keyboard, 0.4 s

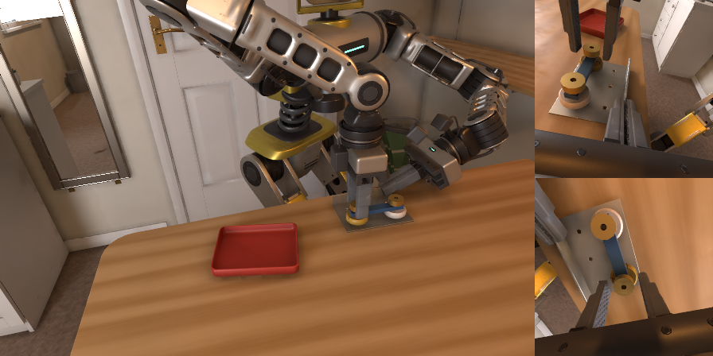R 127 366 510, 0 100 0, 9 0 -100, 39. L 202 387 586, -88 45 -14, -15 0 99, 3. Base. Camera 1189, -5 51 86, 100 9 0

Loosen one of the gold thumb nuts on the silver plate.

R> e28 L> x2
